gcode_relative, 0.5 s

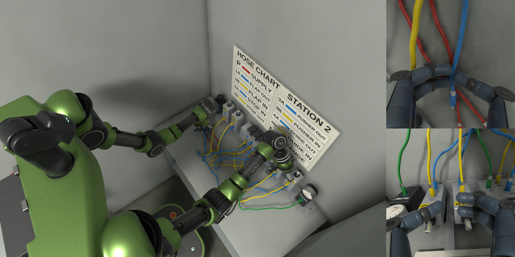R 685 -187 175, 9 0 -100, 0 100 0, 18, tips 0 -18 130, 12 16 131, -12 17 131. L 584 282 12, 18 -11 -98, -83 52 -21, 0, tips 0 11 130, 12 -6 131, -12 -6 131. Base. Camera 212 -380 1277, 22 48 -85, 83 -54 -10

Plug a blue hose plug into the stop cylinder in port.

T1 G91 G1 X0.0 Y0.0 Z0.0 A0.0 B0.0 C0.0 S17.3
T2 G91 G1 X-3.4 Y6.0 Z18.1 A0.2 B-5.3 C-3.0 S0.0
